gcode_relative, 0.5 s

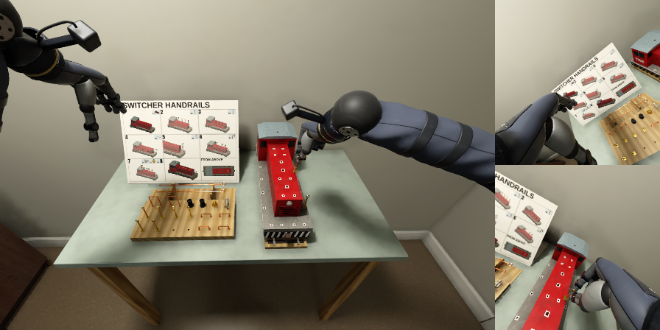R 562 -149 1029, 7 17 -98, 99 -10 5, 0, tips 15 39 124, 16 52 126, 6 44 67, -10 42 60, -21 41 54. L 539 287 1153, 0 0 -100, -100 0 0, 96, tips 15 12 123, 21 -106 124, 4 -106 125, -13 -107 122, -28 -104 102. Base. Camera 134 -2 1372, 76 -2 -65, -2 -100 0

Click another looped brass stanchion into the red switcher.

T1 G91 G1 X11.8 Y-28.1 Z-42.1
